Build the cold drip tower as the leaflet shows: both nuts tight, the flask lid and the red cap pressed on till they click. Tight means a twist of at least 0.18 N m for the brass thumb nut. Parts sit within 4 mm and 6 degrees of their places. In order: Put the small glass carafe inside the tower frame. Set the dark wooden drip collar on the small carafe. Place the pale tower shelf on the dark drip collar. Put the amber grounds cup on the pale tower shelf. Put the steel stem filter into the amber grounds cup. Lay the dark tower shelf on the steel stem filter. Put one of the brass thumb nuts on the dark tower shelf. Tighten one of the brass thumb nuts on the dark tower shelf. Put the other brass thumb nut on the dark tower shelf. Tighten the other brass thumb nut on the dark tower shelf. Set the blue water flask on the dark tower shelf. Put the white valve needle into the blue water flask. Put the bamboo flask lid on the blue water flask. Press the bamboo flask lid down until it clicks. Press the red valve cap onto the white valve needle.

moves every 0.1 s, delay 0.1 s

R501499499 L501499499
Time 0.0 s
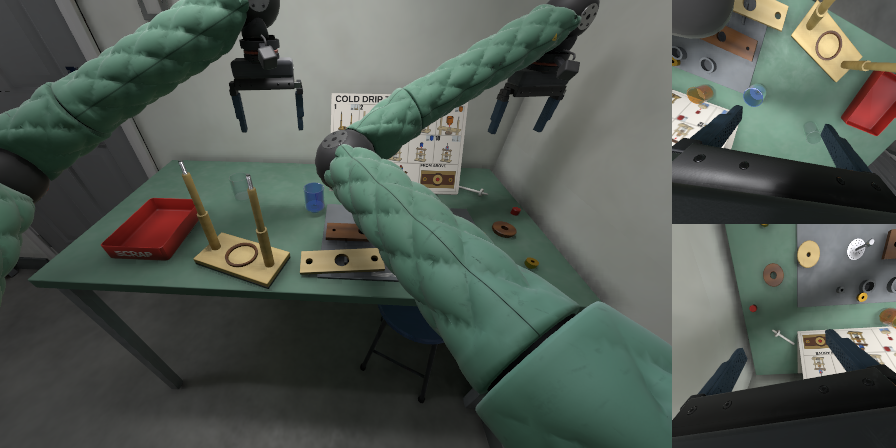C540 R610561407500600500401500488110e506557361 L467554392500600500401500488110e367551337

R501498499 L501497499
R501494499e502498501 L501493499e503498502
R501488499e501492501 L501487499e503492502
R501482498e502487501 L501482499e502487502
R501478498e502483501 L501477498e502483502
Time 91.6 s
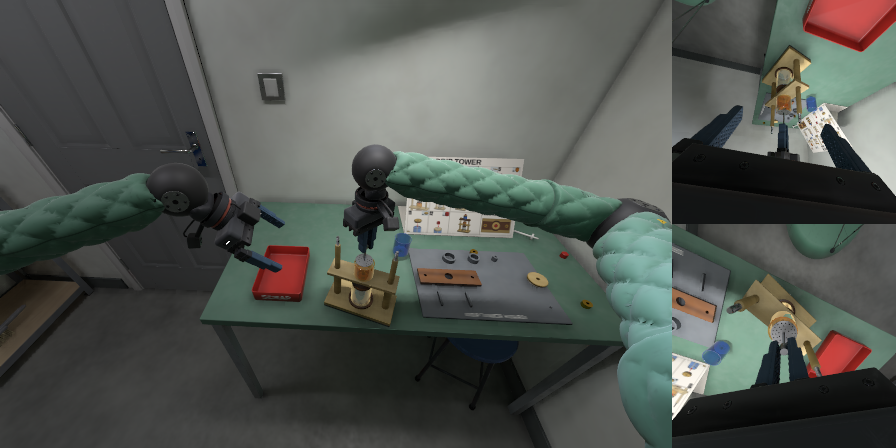C540 R520617363500600500418500443012e642584344 L472601350564575517491485599109e324578288

hold
hold
R501499499
R502499499
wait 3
R500499499
R501501499
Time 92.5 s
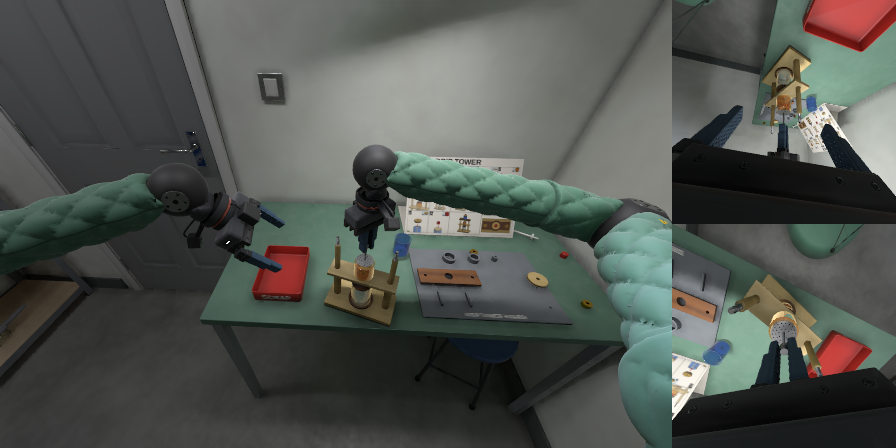C540 R520617363500600500418500443012e642584343 L472601350564575517491485599109e324578288

R501502499
R502502499
R501501499
R501502499
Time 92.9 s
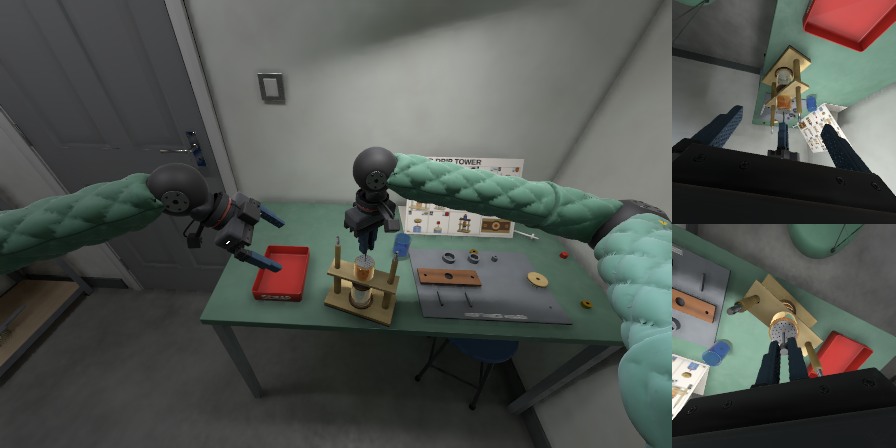C540 R520618363500600500418500443012e643584343 L472601350564575517491485599109e324578288

R501502499
R501502499
R500502499
R500503499
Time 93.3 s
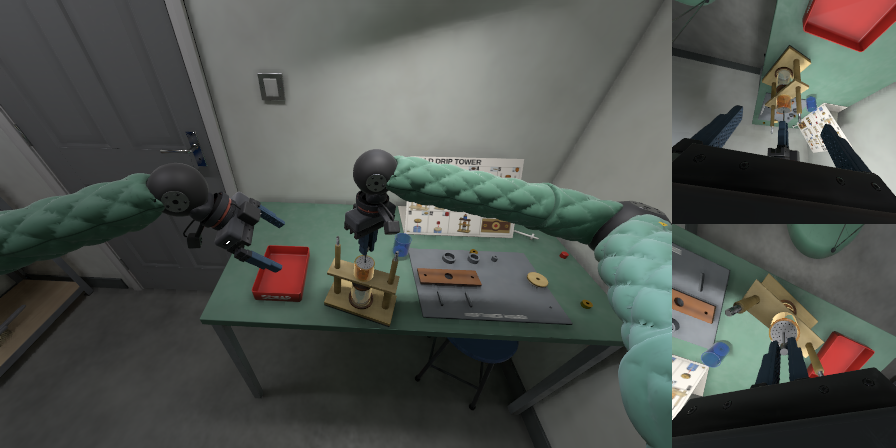C540 R520620364500600500418500443012e643585343 L472601350564575517491485599109e324578288

R501503499
R501503499
R501504499
R500504499
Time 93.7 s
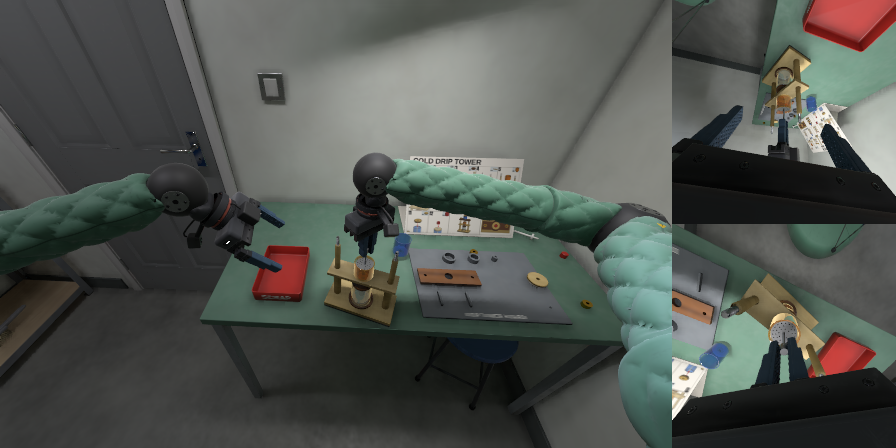C540 R520621364500600500418500443012e643586342 L472601350564575517491485599109e324578288

R500504499
R500504499
R501504499
R501504499
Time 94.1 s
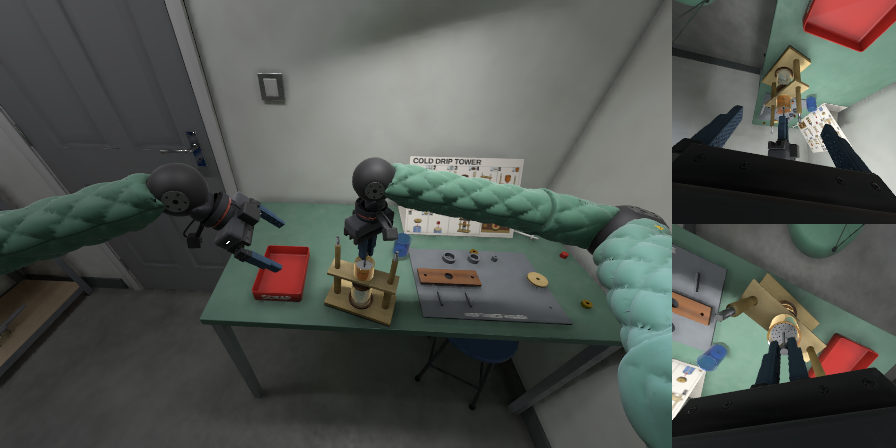C540 R520624364500600500418500443012e643587342 L472601350564575517491485599109e324578288

R501504499
R500505499
R500505499
R500504499
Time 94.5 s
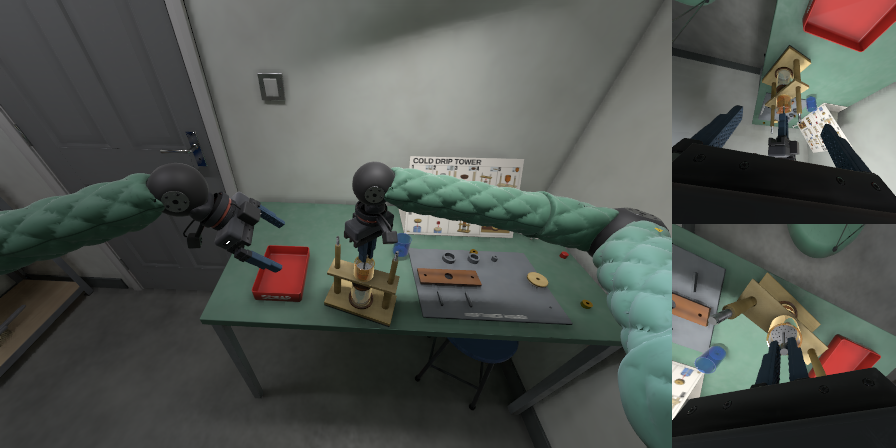C540 R520626364500600500418500443012e643588342 L472601350564575517491485599109e324578288

R501504499
R501504499
R501504499
R501502499
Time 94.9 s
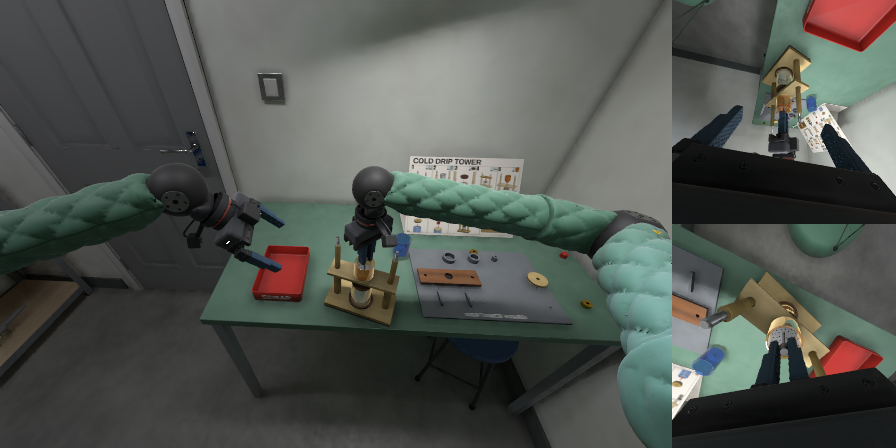C540 R520629364500600500418500443012e643589341 L472601350564575517491485599109e324578288

R501501499
hold
R500500498
R500500499
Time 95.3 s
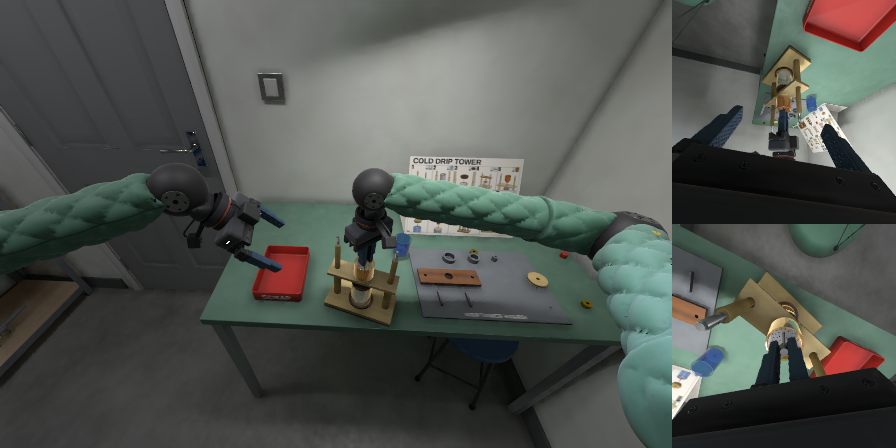C540 R520630364500600500418500443012e643590341 L472601350564575517491485599109e324578288

R500501499
R501499499
hold
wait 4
R500499499500500500515
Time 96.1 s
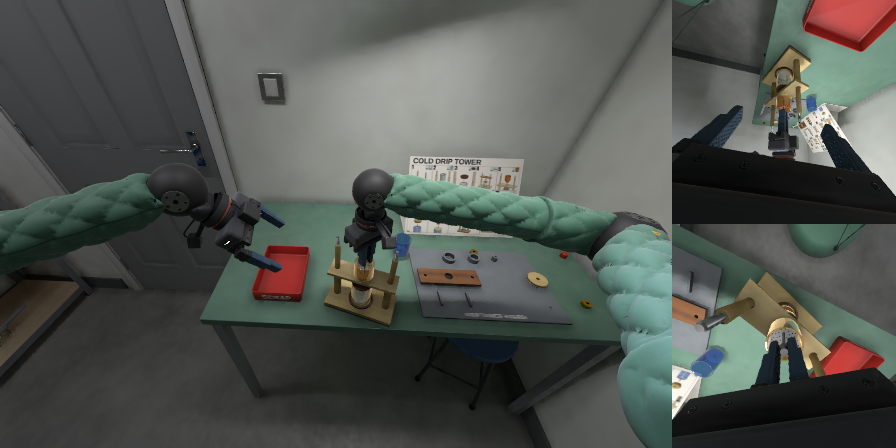C540 R520630364500600500418500443012e643590341 L472601350564575517491485599109e324578288

R500499499500500500511
hold
hold
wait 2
R501494499
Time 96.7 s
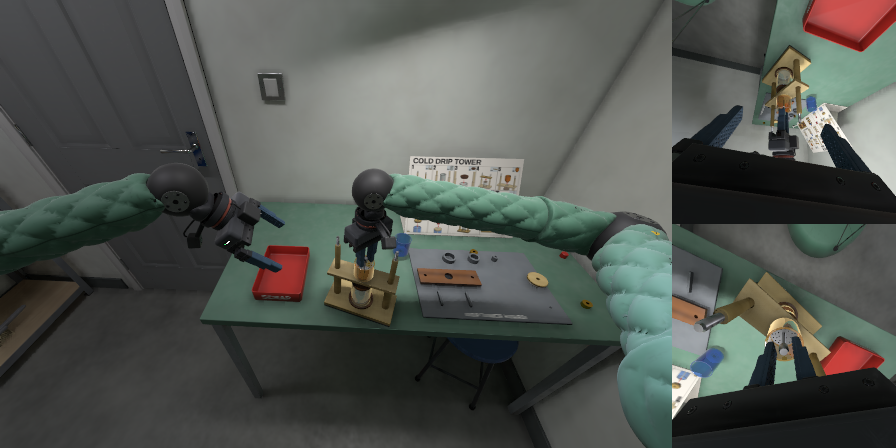C540 R520630363500600500418500443023e643590341 L472601350564575517491485599109e324578288

R501488499
R500480499
R500473499
R500467500
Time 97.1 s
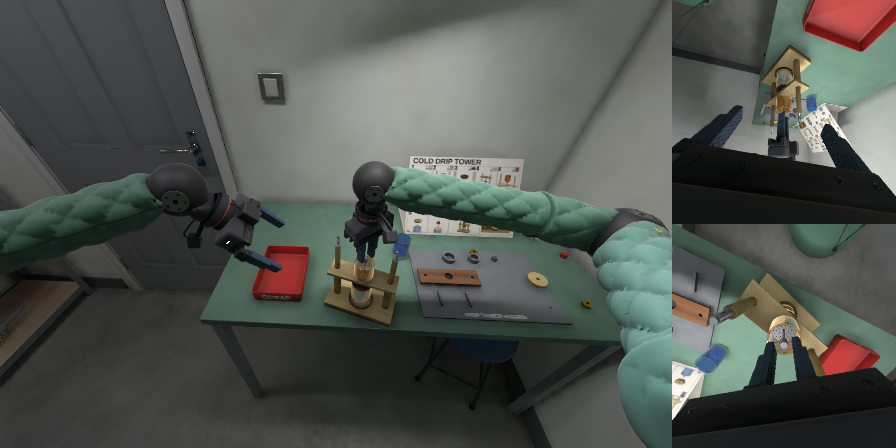C540 R520624363500600500418500443023e643588342 L472601350564575517491485599109e324578288

R501462500500500500504
R509464502500498500500
R519468504500495500514e513475495
R533482507500491500500e526478483
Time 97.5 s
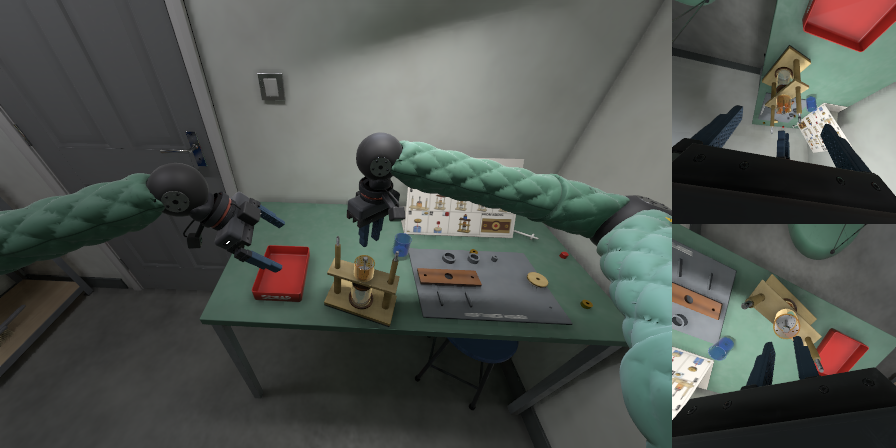C540 R522610364500600500419500441036e643582343 L472602350564575517491485599109e324578288

R543493509500488500509e532488474
R548503510500486500500e533496469
R548505511500486500509
R549506512500486499500
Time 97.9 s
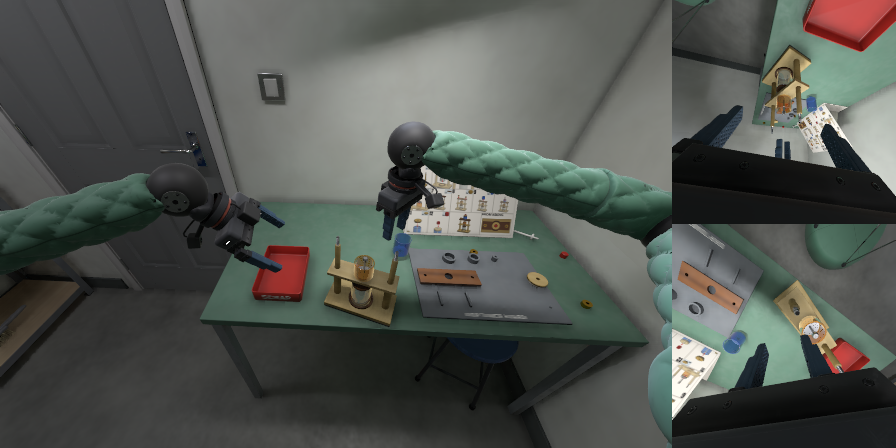C540 R539608369500600500430500428054e656575333 L472601350564575517491485599109e323578288

R548508512500487499507
R546514512500487499500
R542520511500486500503
R539526510500486500500
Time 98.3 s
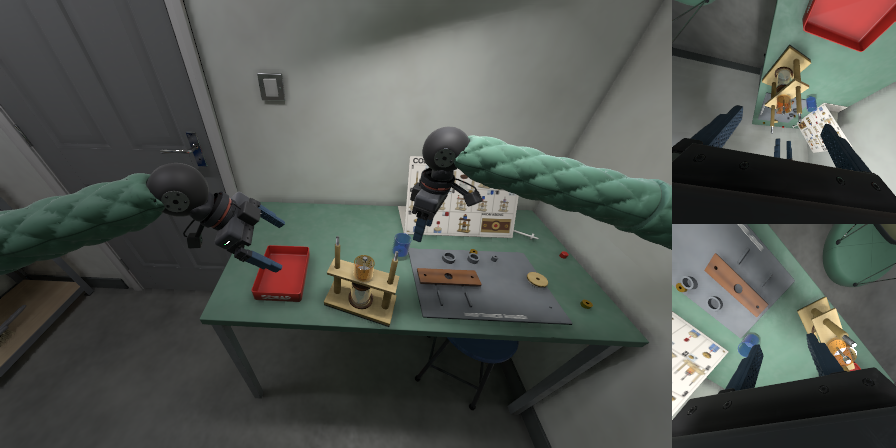C540 R558613374501600500445500416065e669574319 L472601350564575517491485599109e323578288

R537530509501485500503
R534532508501486499500
R532534507500486499503e511502482
R531534507500486500500
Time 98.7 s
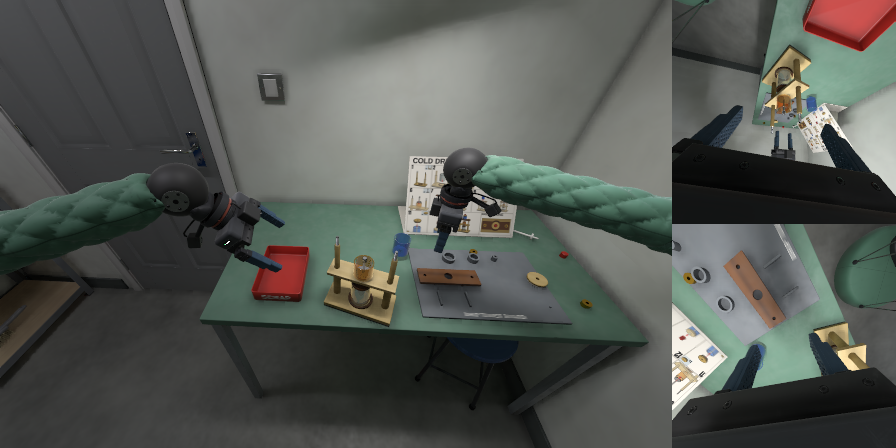C540 R571625378501600500462500408068e676575307 L471601350564575517491485599109e323578288

R531534507500487500500
R529532507501487500500
R527530506501488500505
R522528505501488500500
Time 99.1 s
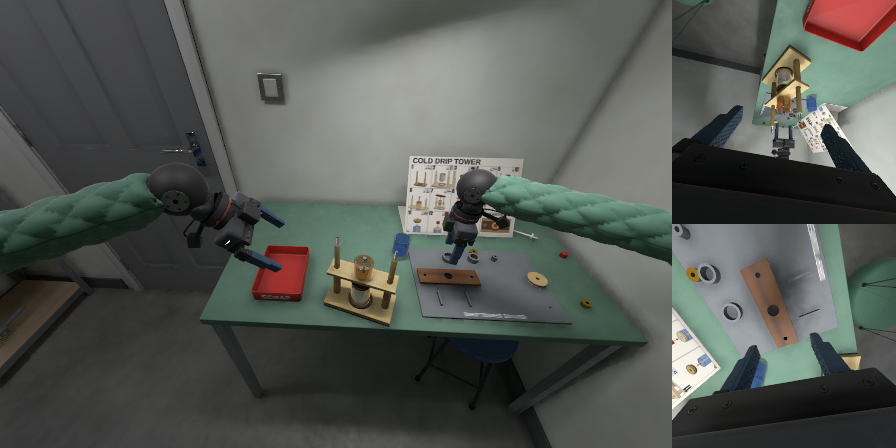C540 R584639381501600500480500402071e681575299 L471601350564575517491485599109e323578288

R518526504500490500500
R513523503500493499500
R510523502
R505523501
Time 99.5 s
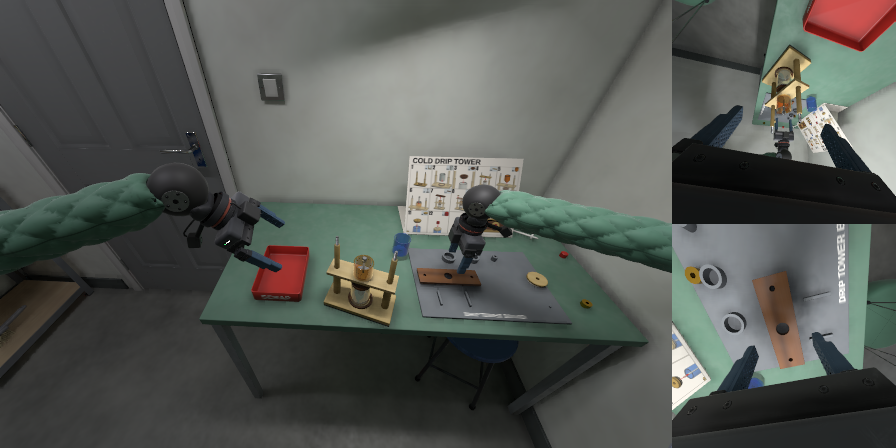C540 R593652383501600500495500400076e682577295 L471601350564575517491485599109e323578288

R503523500
R501524500e496508506
R500523499e495506508
R499520499e495506508
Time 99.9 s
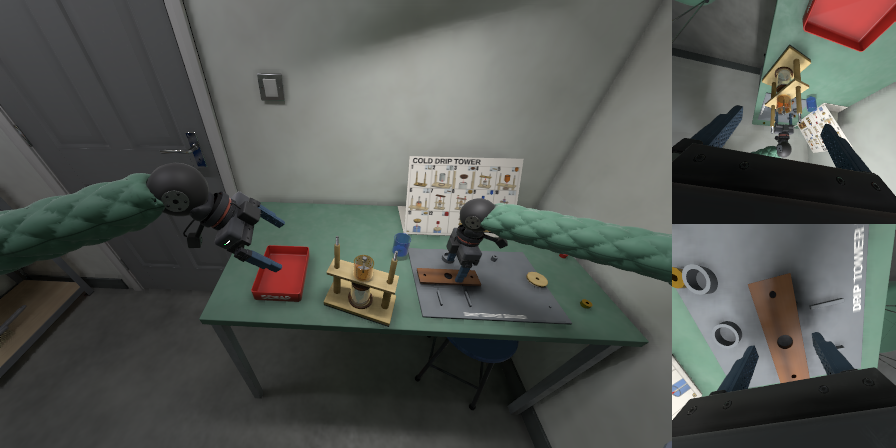C540 R594663384501600500495500400076e682579296 L471601350564575517491485599109e323578288

R500517499e495510506
R500513499e496509505
R499508499
R499503499
